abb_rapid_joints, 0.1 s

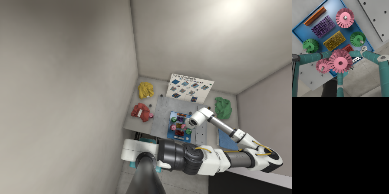R joints 49 84 -79 130 -113 71 30, 261 -311 954, -2 0 -100, -94 -33 2, 46, tips 0 -28 198, 25 15 199, -27 15 199. Torso joints 530. Base. Camera 32 -1 2031, 40 7 -91, 16 -99 -1
MoveAbsJ [49.4,84.0,-79.3,129.9,-112.6,71.0,29.9], vmax, fine, tool0;
g_MoveTo 46.1;
Set_thumb [0.0,-28.3,198.1];
Set_index [24.8,15.0,198.8];
Set_middle [-27.1,15.2,199.3];
Set_torso [529.8];
Set_base [0.0,0.0,0.0];

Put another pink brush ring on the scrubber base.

MoveAbsJ [47.5,90.4,-80.3,127.2,-110.6,65.1,15.5], vmax, fine, tool0;
g_MoveTo 31.7;
Set_thumb [0.0,-4.2,191.1];
Set_index [-8.1,-1.1,186.8];
Set_middle [8.0,-5.9,185.3];
Set_base [0.0,-0.2,0.0];
